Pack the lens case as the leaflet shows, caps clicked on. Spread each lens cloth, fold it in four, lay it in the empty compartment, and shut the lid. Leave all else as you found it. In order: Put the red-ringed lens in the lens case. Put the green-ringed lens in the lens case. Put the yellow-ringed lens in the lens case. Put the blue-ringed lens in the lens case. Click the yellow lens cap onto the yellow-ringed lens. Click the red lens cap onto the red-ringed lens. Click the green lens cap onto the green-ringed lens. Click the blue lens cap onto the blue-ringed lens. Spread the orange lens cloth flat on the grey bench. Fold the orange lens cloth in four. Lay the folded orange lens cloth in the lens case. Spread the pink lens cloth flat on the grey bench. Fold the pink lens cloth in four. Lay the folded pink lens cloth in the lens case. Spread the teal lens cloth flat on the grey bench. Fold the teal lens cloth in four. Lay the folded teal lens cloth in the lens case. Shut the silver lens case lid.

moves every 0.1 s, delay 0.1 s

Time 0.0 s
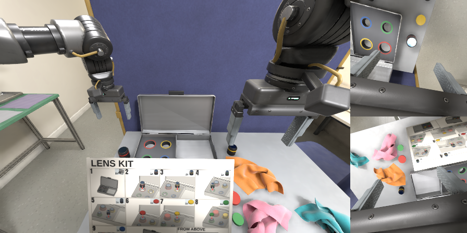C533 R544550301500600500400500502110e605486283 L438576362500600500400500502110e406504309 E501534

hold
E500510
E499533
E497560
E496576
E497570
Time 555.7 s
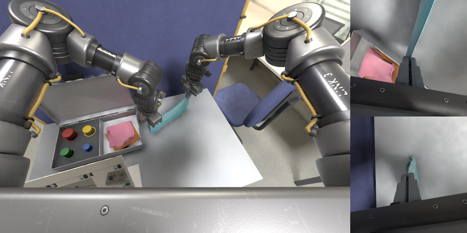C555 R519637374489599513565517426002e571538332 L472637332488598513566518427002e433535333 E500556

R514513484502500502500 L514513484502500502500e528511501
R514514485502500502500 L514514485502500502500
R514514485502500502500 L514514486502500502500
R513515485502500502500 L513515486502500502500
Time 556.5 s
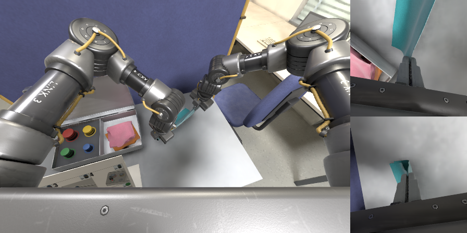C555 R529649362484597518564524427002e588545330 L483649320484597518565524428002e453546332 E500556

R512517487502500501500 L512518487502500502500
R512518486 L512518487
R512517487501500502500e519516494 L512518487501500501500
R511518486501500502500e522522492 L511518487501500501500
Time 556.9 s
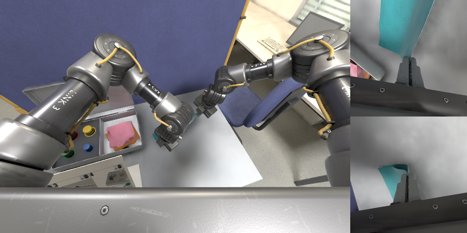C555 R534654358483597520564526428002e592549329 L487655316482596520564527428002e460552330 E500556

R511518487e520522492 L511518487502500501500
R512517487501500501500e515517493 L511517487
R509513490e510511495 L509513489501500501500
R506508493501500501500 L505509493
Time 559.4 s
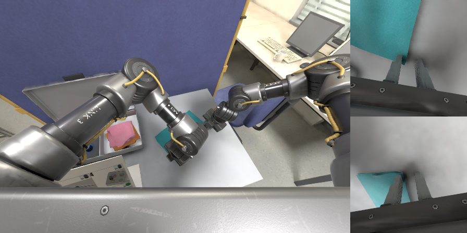C555 R545664345481596521564528428029e607558323 L497664304483597519564525428030e472562325 E500556

R498479502495502496500 L499480503495499495500
R499483502496504498500 L498483507496495495500
R502488500496507500500 L499487511498491495500
R505488501496510502500 L501487514498487495500
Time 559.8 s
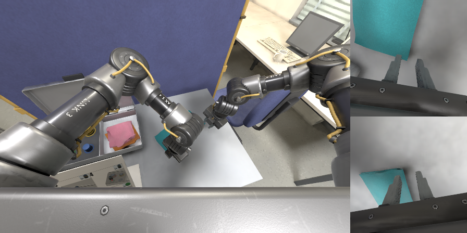C555 R545658345485598517563522425030e605554324 L497658305488598514567518428030e466557328 E500556

R506486501496513502503 L502485517498485494503
R506485501495515502500e505488498 L502482521498483493500
R505484500495515502504 L500481521497482493504
R505483501495515502500 L500481522497481493500
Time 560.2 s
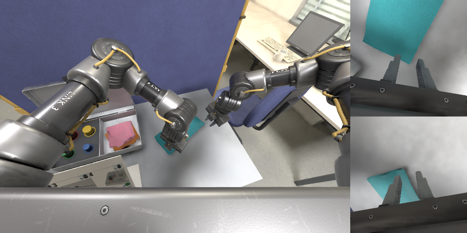C555 R547654345485598513549519415033e606550323 L497652311493599509581511442033e456553331 E500556

R505484500494515502500 L501482521497481492500
R505484500494515502500 L502481521498482492500
R506484500495515502503 L501482520498482492503
R505483500495515502500 L502482521498482493500e476489502
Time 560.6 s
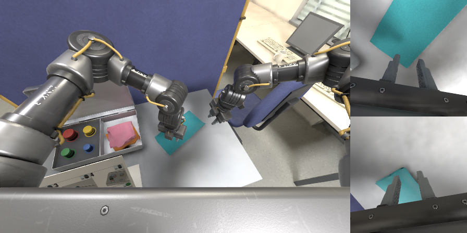C555 R549647345485598509528513405037e610546321 L497645321503600505594499467038e442549333 E500556

R504484500494515502500 L503485520497481494500e482490501
R504484501494516502500 L505487521495481496500
R502486501496516502500 L507491520494481498500
R500490500497516503500 L508494521493481499500
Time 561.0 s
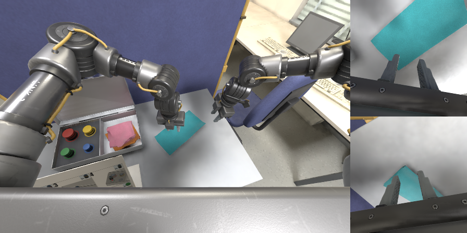C555 R551641346484598506510507401037e612543320 L499639328509600502599491489038e438546334 E500556

R496492500498516503503e503496498 L509496520493482499503
R495494500498516502500e499498500 L509497519493482499500
R493495499498516502504e498497501 L510497519493481499504
R492496499499516502500 L510497520493481499500
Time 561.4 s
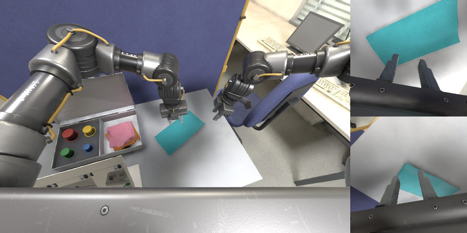C555 R550637346481598506485504401041e613541320 L502637336511599494598490518042e439547334 E500556

R492497499499516503500 L510496520493481500500
R493497500499516503500 L510496520493481500500
R493496500499516503503 L510496520493482499500
R493496500499516502500 L510496520493482499500
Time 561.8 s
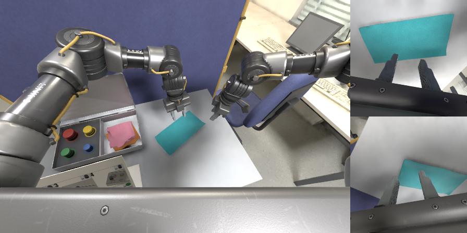C555 R547636345480598509467501406041e613543320 L506636343513598488591493540042e442548333 E500556

R493496499498516502500 L509496520493482499503
R493496499498516502500 L509496520493481500500
R493496499499516502500 L511496520493481499504
R493496500499516502500 L511496520493481499500
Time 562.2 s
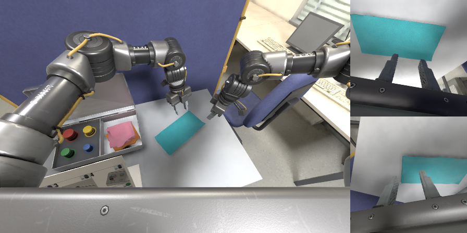C555 R545635345479597511447498415044e613543320 L510635351518597482579497562044e447550333 E500556

R493496500499515503503 L510496519494482499500
R493496500499514503500 L509497517494484500500
R495497500499511502500 L507497514495487500500e520500496
R496498500499508501500e496496502 L506498510496490500500e515496497
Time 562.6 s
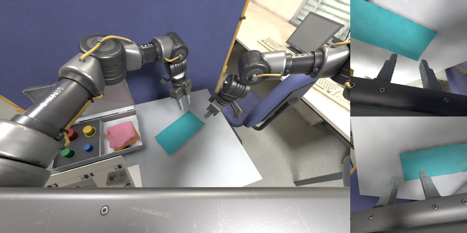C555 R542633345478597515429495429047e611544321 L514633359524595478560504580046e457551331 E500556

R498499500500505500500 L503498507498494500504
R498499500500503500500
L500500501500499500497
hold
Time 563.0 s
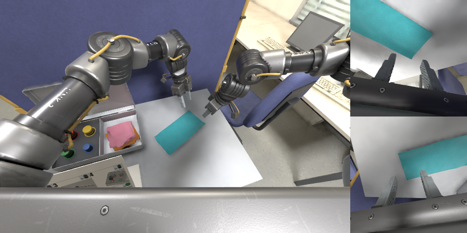C555 R541632345479597516425494434047e610542321 L515632361525594477554506584050e459550330 E500556

L500500500
hold
hold
hold
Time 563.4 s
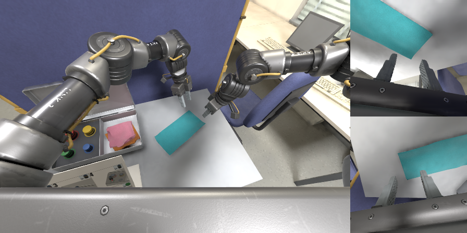C555 R541632345479596516425494434047e610542321 L515632361525594477553506584047e459550330 E500556

R500502499 L500502500
R500508500e501509500 L500508500e498509500
R500517500e501518500 L500517499e498518501
R500525500e501526500 L500525500e498526501
R500528500e501528500 L500529501e500528500
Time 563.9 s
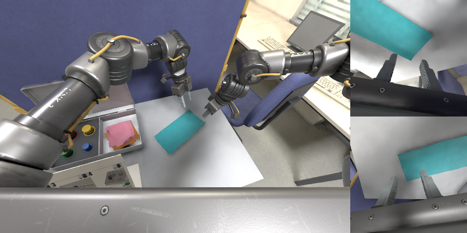C555 R541632345479596516425494434047e610543321 L515632361525594477553506584047e459551331 E500556

R500530500e500529500 L500530500e500529500
R500529500e500528500 L500529499e500528500
R500522500e500523500 L500522500e499524500
R500514500 L500514500e499515500
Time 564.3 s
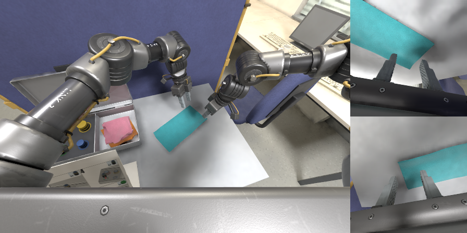C555 R541633345479597515425494434047e610543321 L515633361525594477553506584047e459551330 E500556

hold
hold
Re500498501 Le500500500
hold
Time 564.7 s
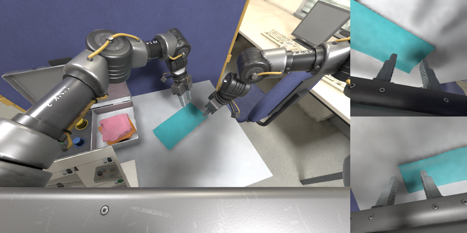C555 R541631345479596516425494434047e610541321 L515631361525594477553506584047e459549330 E500556

hold
R499503502 L503504502
R499506504 L507507504
R498510506501500501500 L513511506
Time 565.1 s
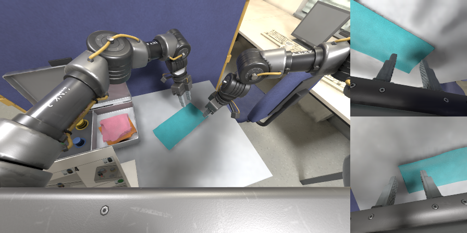C555 R541632346479597516425494434047e610542321 L516632362525594477553506584047e460549330 E500556

R498513508502500502504 L517514508
R497515509 L518515509e539514483
R498516509502500501500 L517515510e532515484
R497517507 L514516508e518513489
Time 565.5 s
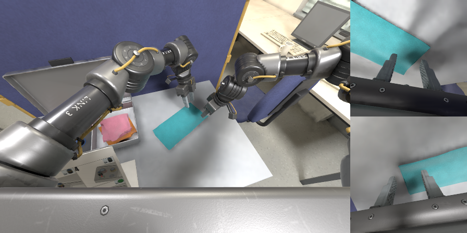C555 R540637348477596517425494434051e610546321 L521637364525594477553506584047e473554325 E500556

R497519505 L510519505e506511496
R498515503 L505516503e497505501
R499512501 L502513501e497505501
R500509500500500500503 L500509501
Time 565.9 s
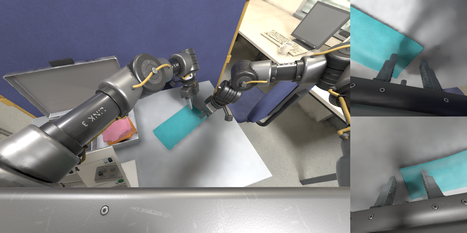C555 R539644351477596518425494434051e608552322 L526644367525594477554507584047e478559323 E500556

R500508500 L500508500
R500506500 L500506500
R500504500500500501489 L500505500500500499496e497500503
R499502499 L499503499500500500500e496497503
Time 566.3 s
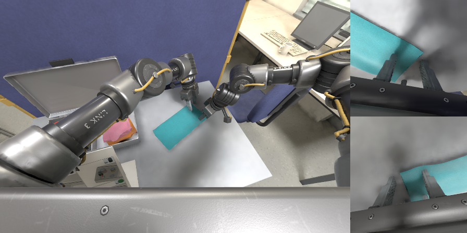C555 R539647351477596518425494434053e608554322 L526647367525594477554506584047e477561322 E500556

R498502498500500501484 L497501498500500500490e495497502
R497502497499500501500 L497501497499500501500e498499500
R496501496498500501493 L497501497499500501492
R495501495 L497501496498500501500
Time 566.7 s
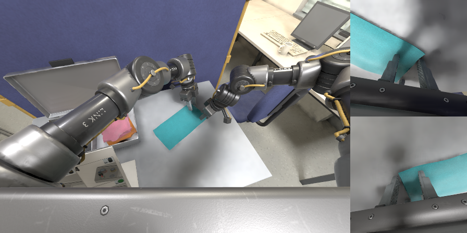C555 R539647351476595519425494434039e608554322 L525647366526594477554506584037e476560323 E500556

R495501496498500501491 L498501495498500501495
R495501496498500502490 L498501496
R496501497499500502496 L498501496499500501493
R496501497 L498501495
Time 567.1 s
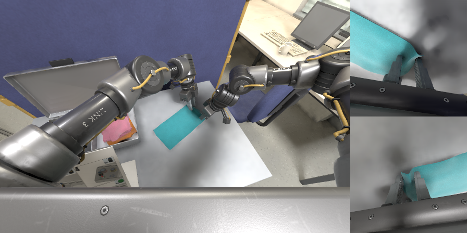C555 R538647350475595516425492434023e608554322 L525647365524594476554508584026e476560323 E500556

R496501497499500501493 L498501495500500500495
R496501497 L497501496
R497500498499500500495 L497501497500500500495
R497500498 L498500498
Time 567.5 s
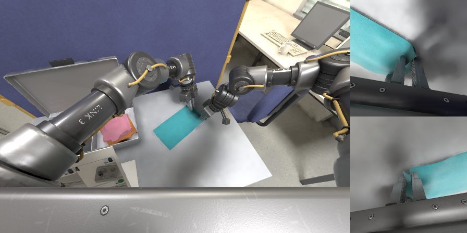C555 R536647349474595516425490434008e608555323 L524647364524594475553508584009e474557325 E500556

R498500498500500500497 L498500498500500500497
R498500498 L498500497
R497499498 L498500497
R497499498 L498499498
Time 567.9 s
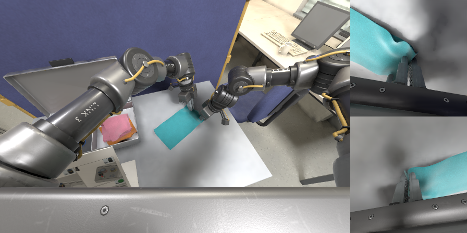C555 R535647348474595516425490434005e607555323 L523647362524594475553508584006e472556326 E500556

R498498499 L499499499
R500498499500500500490 L500498499500500500490
R500498500 L500498499
hold
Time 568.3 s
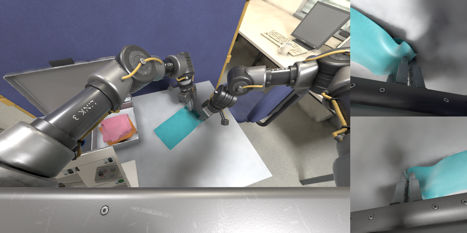C555 R535647347474595515425490434005e607554323 L523647362524594475553508584005e471555326 E500556

R500499500
hold
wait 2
R499495500 L500495500
R498491499500500501500 L499491499500501500500
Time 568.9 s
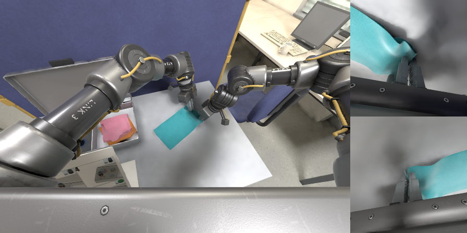C555 R535646347474595515425490434005e607554323 L523646362524594475553508584005e471554326 E500556

R497484498499499502500 L497485498500502500500
R496481497 L495482495499503500500
R494479495498500501500 L493479494499503499500
R492480493 L492479492499504499500
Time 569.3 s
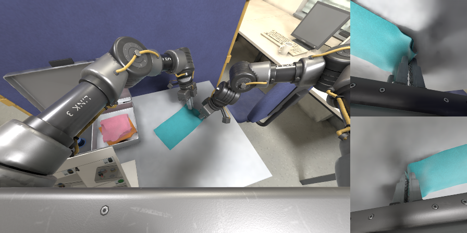C555 R534640346472595514426488434005e608550323 L521640361523594474556509583005e467548328 E500556

R490481492499500501500 L490480492499504499500
R489482491 L490482490499505499500
R488484490500499500500e491485504 L488484489500504499500
R487485488500499498500 L488485488501504498500
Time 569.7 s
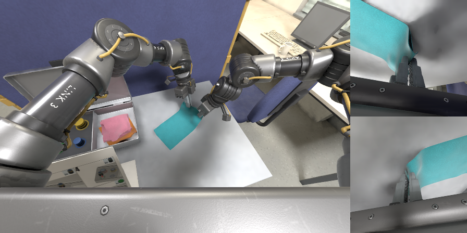C555 R531634344471595513426487434005e607547323 L518634358524593473560508580005e462542329 E500556

R486486488501499497500 L486487488501504498500
R486489486501500496500 L485488487500504498500
R485490487502500497500 L485489486500504498500
R485491486502500496500 L485491486501504498500
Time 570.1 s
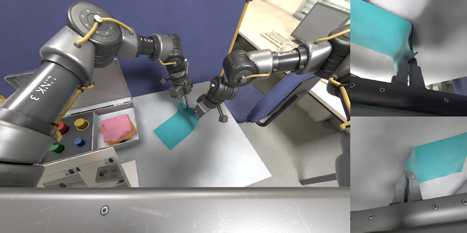C555 R525629338475596514426490434005e599541326 L513629353524593472564506576005e450535331 E500556

R485493486502499496500 L485494486502504498500
R484495486503499495500 L484496485502504498500
R484498486503499495500 L483498485502504498500
R484500486503500495500 L484499485502504497500
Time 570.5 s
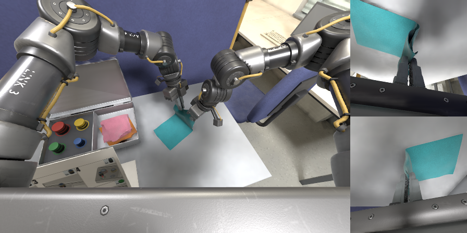C555 R519627334479596517426495433005e590538329 L507627348525593473568503573005e443532332 E500556

R485502486502500496500 L484502486502504497500
R485504486502500497500 L485504486503503497500
R484506486501500497500e467497503 L485507486503503497500
R484508486501499497500 L484508485503503497500e476500498
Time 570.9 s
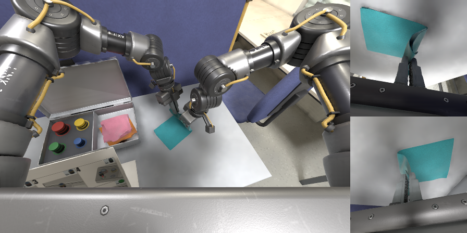C555 R513627329484597520426501433005e578537331 L501627343528593475571497570005e433531332 E500556

R485509486501499497500 L484509486503503497500
R485510486502500497500 L485508487503502497500
R486512487502500497500 L487511488503502497500
R487514488501500497500 L488513489503502497500
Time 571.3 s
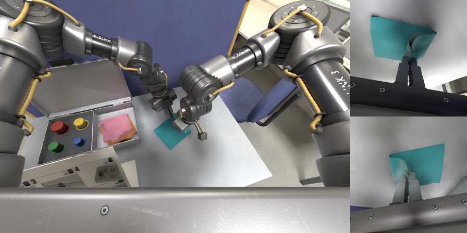C555 R507630323488597521427505432005e565536332 L495630337531593478573492567005e424530332 E500556

R488515489501500497500 L488516489503502498500
R489515489501500498500 L489516489503502498500
R491511492501500498500 L491512491503501498500
R494508494 L494508494
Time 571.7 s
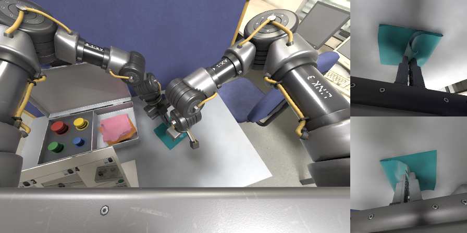C555 R502636318491597523427509432005e552541332 L490636333533592481575486565005e417535331 E500556

L497504497
hold
hold
hold
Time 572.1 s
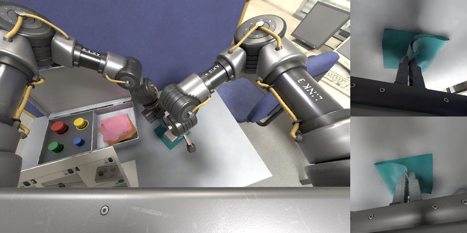C555 R501637317492597523427510432005e550542332 L489638332534592482575485565005e416536331 E500556

hold
R497504497499497500500 L498503498501499501500
R494508494498495500500 L496507497502497501500
R493511493498494500500 L495510495
